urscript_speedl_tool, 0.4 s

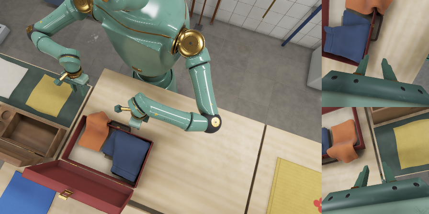R -401 933 363, -14 93 -35, -93 0 37, 38. L -104 905 206, -15 99 -7, 32 11 94, 38. Base. Camera 1060, 0 96 29, 100 0 0

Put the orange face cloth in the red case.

speedl(in_tool([0.065, -0.016, -0.007, 0.24, -0.14, -0.53]), a=5) # right
rq_move(166) # right
speedl(in_tool([0.074, -0.071, 0.019, -0.12, 0.20, 0.02]), a=5) # left
rq_move(168) # left
set_base([0.000, 0.000, 0.000])
